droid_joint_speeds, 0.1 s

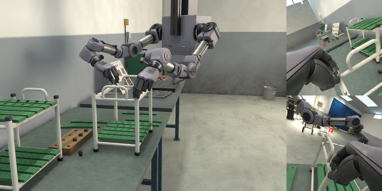R joints 66 -10 39 53 -107 -67, 609 -8 280, -27 25 -93, -7 96 28, 11, tips 15 34 124, 22 60 125, 5 59 125, -12 43 56, -28 40 51. L joints 48 6 65 -2 -64 29, 759 340 281, 29 -17 -94, -87 -46 -19, 10, tips 15 -35 124, 22 -62 126, 5 -58 125, -12 -43 56, -28 -40 51. Torso joints 542. Base. Camera 1622 1275 556, -68 -70 -21, -72 69 0

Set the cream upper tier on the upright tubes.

[0.00, 0.00, 0.00, 0.00, 0.00, 0.00, 0.87, 0.000, 0.000, 0.000, 0.000, 0.000, 0.000, 0.000, 0.011, 0.003, 0.000, 0.000, 0.000, 0.000, 0.000, 0.000, 0.00, 0.00, 0.00, 0.00, 0.00, 0.00, 0.88, -0.004, 0.010, 0.000, 0.000, 0.000, 0.000, 0.000, 0.000, 0.000, 0.000, 0.000, 0.000, 0.000, 0.000, 0.000, 0.000, 0.000, 0.000, 0.00]
